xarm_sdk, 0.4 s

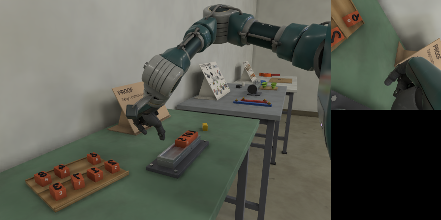R 500 -54 992, -8 -44 -89, 98 -18 1, 34, tips 15 13 125, 15 80 125, 6 44 74, -10 40 66, -22 40 58. Camera 156 481 1227, 47 -84 -25, -87 -48 -1
arm.set_servo_cartesian([499.9, -54.4, 992.0, 179.6, 26.8, 79.3])
arm.set_gripper_position(303)
arm.move_thumb(14.6, 12.7, 124.7)
arm.move_index(14.7, 80.3, 125.2)
arm.move_middle(6.3, 43.5, 74.1)
arm.move_ring(-10.0, 40.4, 65.5)
arm.move_little(-21.7, 39.7, 58.3)

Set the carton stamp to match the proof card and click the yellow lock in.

arm.set_servo_cartesian([554.0, 27.3, 988.6, 179.4, 5.2, 73.8])
arm.set_gripper_position(308)
arm.move_thumb(14.7, 12.8, 124.7)
arm.move_middle(6.3, 43.6, 73.8)
arm.move_ring(-10.0, 40.4, 65.9)
arm.move_little(-20.8, 38.8, 59.7)
